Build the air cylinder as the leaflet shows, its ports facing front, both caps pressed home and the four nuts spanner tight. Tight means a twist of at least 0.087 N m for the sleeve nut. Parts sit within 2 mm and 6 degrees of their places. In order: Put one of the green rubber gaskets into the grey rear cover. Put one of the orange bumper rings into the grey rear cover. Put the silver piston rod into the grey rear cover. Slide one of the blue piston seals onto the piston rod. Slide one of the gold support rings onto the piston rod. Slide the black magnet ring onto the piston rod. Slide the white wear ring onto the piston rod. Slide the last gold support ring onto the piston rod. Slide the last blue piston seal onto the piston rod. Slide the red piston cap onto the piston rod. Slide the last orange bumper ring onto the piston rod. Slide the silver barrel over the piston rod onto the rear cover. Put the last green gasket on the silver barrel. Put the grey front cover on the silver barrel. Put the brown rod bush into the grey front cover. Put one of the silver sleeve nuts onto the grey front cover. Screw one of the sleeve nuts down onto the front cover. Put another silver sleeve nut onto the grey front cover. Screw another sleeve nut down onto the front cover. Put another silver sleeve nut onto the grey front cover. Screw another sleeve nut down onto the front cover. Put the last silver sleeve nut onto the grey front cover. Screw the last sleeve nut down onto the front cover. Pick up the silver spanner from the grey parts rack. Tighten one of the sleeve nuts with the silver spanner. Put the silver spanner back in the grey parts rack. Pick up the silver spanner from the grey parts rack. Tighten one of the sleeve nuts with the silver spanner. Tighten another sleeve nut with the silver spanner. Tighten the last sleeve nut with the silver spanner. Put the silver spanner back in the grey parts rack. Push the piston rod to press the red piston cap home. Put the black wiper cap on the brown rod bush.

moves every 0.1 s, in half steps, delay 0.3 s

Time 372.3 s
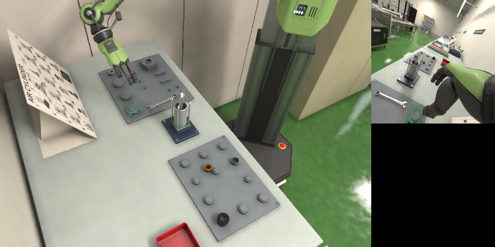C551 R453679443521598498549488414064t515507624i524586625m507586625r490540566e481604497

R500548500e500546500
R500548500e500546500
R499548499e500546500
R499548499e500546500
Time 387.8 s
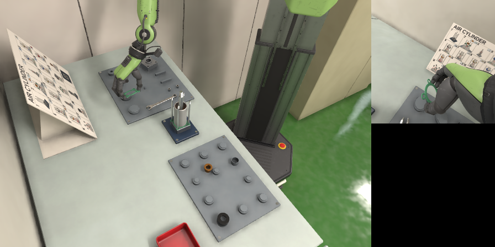C551 R453696444507599487417499444048t515514624i524577625m506578625r490541563e481587502

hold
hold
hold
R508494494500496500500
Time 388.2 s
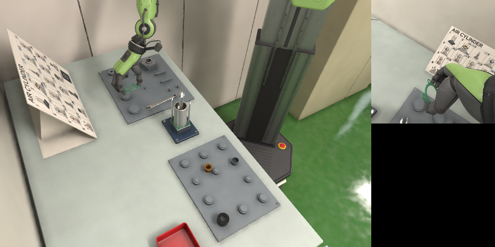C551 R453693444508599488417500445048t515514624i524577625m506578625r490541563e481583500

R515490484500490500500
R525484472499482501500
R531480463499476501500
R537476458499472501500
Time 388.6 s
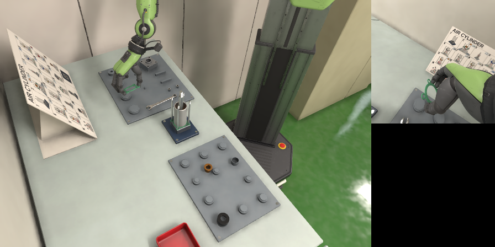C551 R455692442508599489418500442048t515514624i524577625m506578625r490541563e481582500

R540470455499470501500
R542468457496468502500
R542468460495468503500
R541470464496470504500
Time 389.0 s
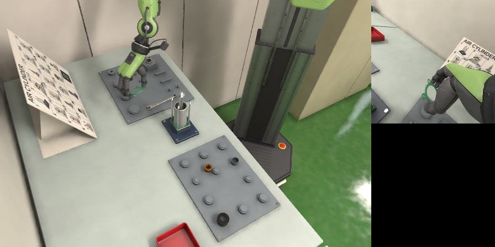C551 R462687434509599490431499428048t515514624i524577625m506578625r490541563e481580499

R538468464496470504500
R538466464495470506500
R539466465495470509500
R538468470495470509500
